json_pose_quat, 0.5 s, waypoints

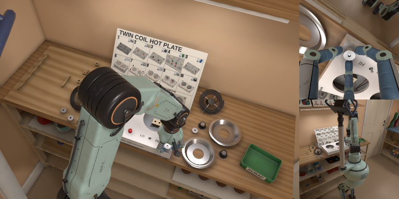R 314 -160 76, 1 -1 -100, -5 100 -1, 31, tips 0 -23 145, 19 12 145, -21 12 146. Base. Camera -177 -218 1030, 57 17 -80, 35 -94 5
{"arm": {"position": [0.314, -0.160, 0.076], "rotation": [0.004, -0.026, 1.000, -0.006], "gripper": 0.031, "thumb": [0.000, -0.023, 0.145], "index": [0.019, 0.012, 0.145], "middle": [-0.021, 0.012, 0.146]}, "base": [0.000, 0.000, 0.000]}

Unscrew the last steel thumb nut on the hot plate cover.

{"arm": {"position": [0.315, -0.160, 0.076], "rotation": [0.007, 0.525, 0.851, 0.000], "gripper": 0.036, "thumb": [0.000, -0.026, 0.146], "index": [0.022, 0.013, 0.146], "middle": [-0.022, 0.012, 0.146]}}
